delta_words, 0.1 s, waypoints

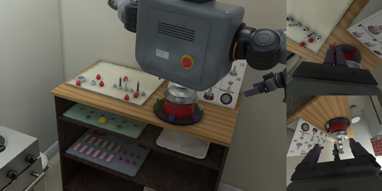R 542 591 1178, -58 64 50, -65 0 -76, 94. L 152 690 1562, -1 100 -1, 100 1 3, 11. Base. Camera 861, 4 49 87, 100 -7 0

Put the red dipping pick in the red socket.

R right 0 tipaway 0 L right 45 up 1 near 16 cw 12 close 11 B500500500
